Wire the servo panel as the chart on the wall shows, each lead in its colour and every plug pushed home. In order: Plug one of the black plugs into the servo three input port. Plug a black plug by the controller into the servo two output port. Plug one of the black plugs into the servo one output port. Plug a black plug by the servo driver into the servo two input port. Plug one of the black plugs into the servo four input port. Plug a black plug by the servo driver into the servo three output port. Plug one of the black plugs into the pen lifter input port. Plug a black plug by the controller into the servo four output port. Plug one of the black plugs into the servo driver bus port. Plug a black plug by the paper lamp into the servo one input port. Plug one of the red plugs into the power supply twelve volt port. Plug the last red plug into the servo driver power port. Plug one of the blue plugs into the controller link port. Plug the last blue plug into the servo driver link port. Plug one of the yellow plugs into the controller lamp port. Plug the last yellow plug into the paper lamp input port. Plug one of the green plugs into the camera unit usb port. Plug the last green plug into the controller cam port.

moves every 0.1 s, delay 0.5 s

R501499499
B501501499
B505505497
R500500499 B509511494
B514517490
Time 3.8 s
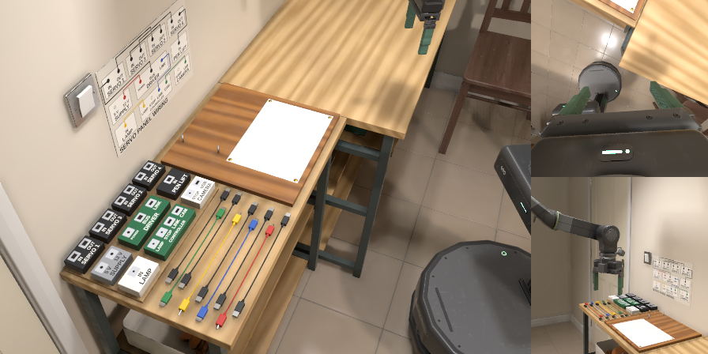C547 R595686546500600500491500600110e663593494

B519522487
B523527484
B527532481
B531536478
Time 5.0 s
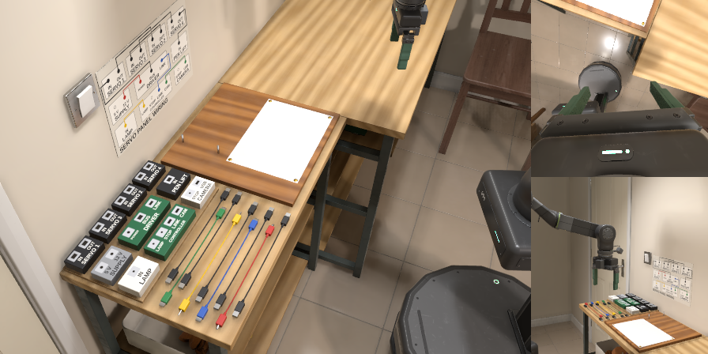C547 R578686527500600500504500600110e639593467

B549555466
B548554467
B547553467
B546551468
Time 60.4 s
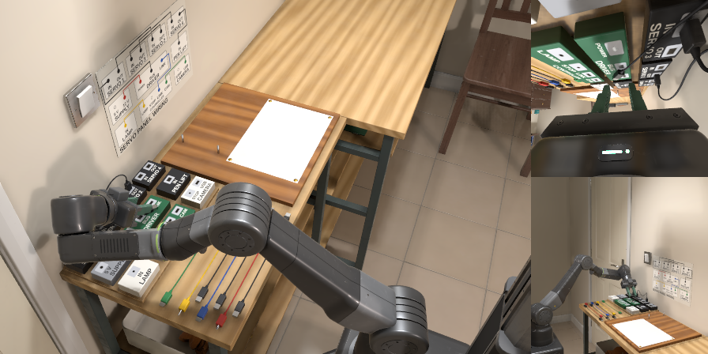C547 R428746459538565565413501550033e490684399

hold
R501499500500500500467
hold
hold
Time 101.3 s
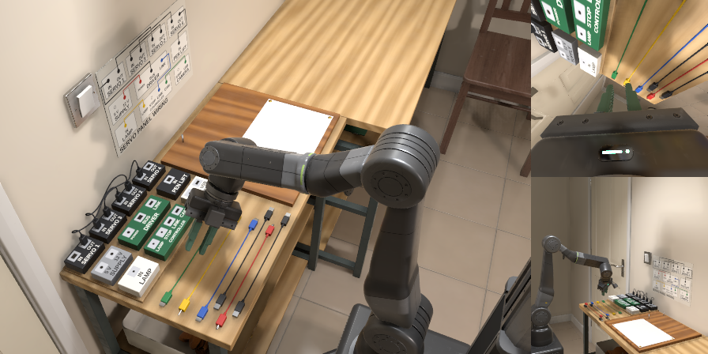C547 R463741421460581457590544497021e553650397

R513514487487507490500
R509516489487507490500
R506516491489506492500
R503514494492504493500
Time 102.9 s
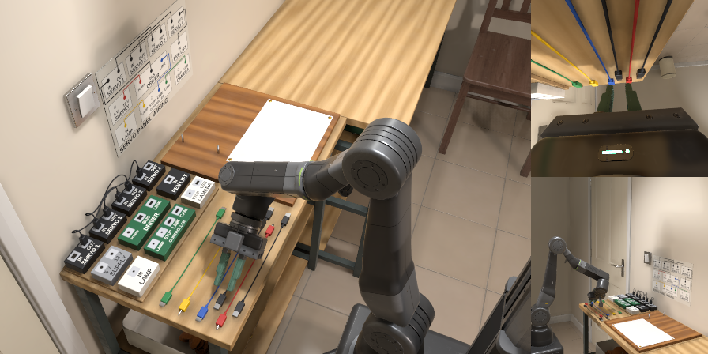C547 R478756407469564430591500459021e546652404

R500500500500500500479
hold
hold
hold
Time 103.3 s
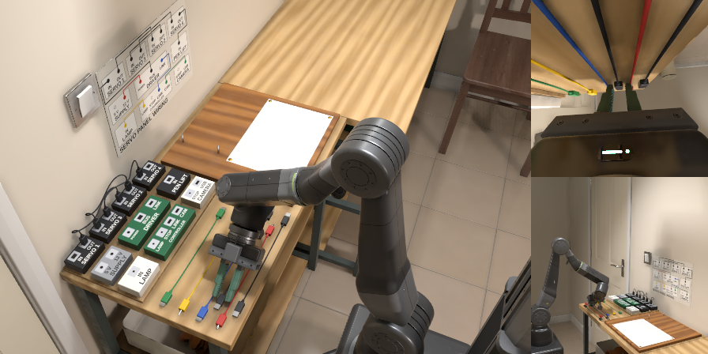C547 R477762404469564430591500459021e542653405

R501500499
hold
hold
hold
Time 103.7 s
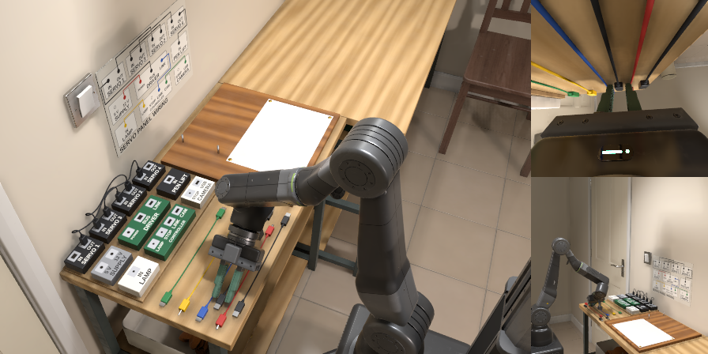C547 R477762404469564430591500459014e542653405

R500490500
R500478500502499501500
R500465500505498503500
R500456500507497504500
R500450501510496506500
R500449503512495507500
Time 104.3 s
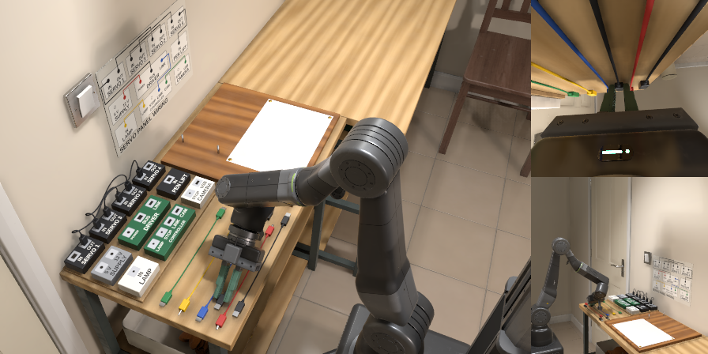C547 R477761404469564430591500459014e543653405

R503450507512494507500
R506451512513494507500
R512455519513494507500
R518460525512494507500
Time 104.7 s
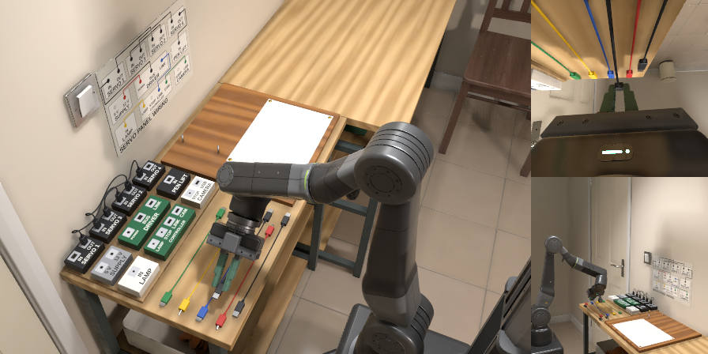C547 R477745405468568434592507463014e557649395

R522466531510495505500
R525470534510495504500
R526474537509495504500
R524477538510495504500
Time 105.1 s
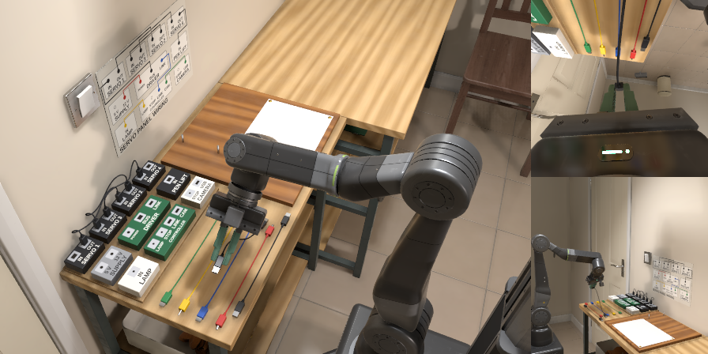C547 R478724409465577446594524474014e572648387

R509480534512494504500
R492481527514493505500
R473485516516492505500
R460489506517491505500
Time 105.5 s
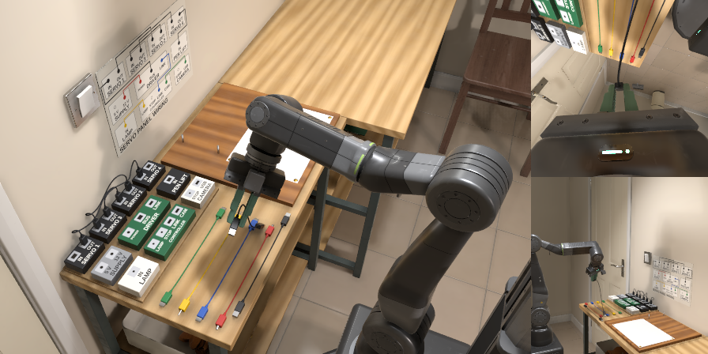C547 R488709422463582456593534486014e577648383

R452492498516492504500
R449494494514493504500
R448495491513493504500
R448497490513493504500
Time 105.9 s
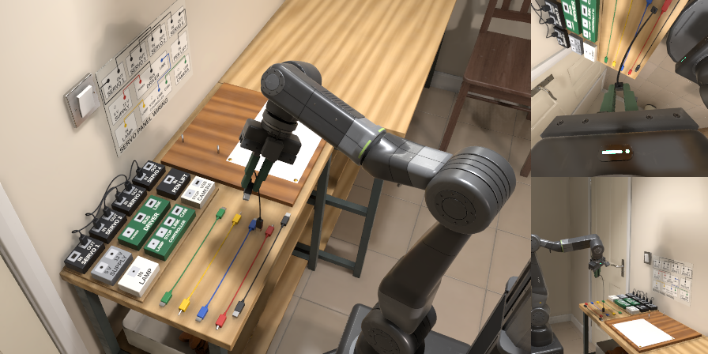C547 R491701435461585465591541499014e575648384

R450498489512493503500
R453499488510494503500
R462499490508496502500
R472499492506497501500
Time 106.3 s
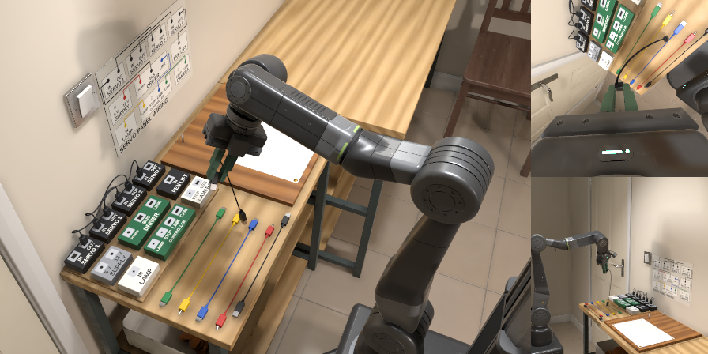C547 R470697435459590483587544522014e567648390

R485499496504498501500
hold
hold
hold
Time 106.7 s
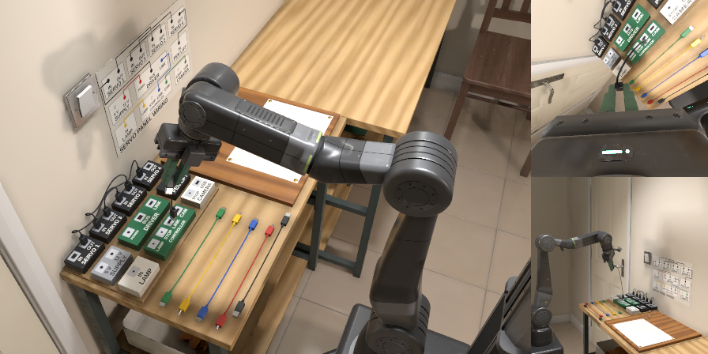C547 R449696430457590494583542538014e555649392

hold
hold
hold
hold
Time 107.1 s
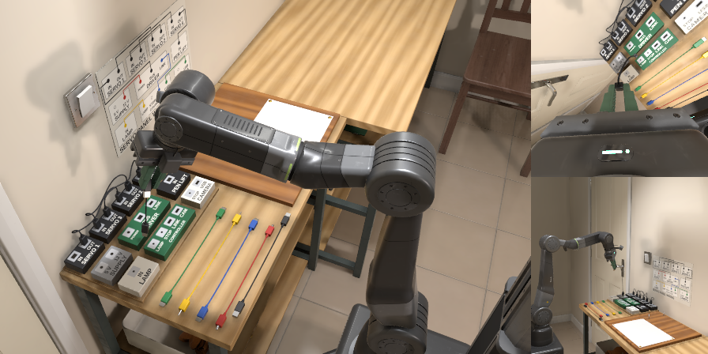C547 R443696429457590497582540541014e553649393

hold
hold
hold
hold
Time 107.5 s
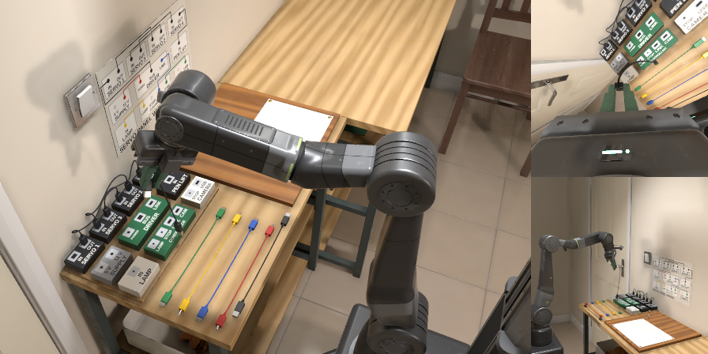C547 R443696429457590497582540541014e553649393

hold
hold
hold
hold
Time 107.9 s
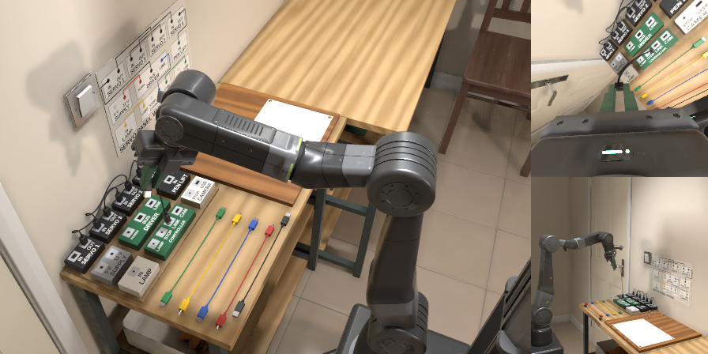C547 R443696429457590497582540541014e553649393

hold
hold
hold
hold
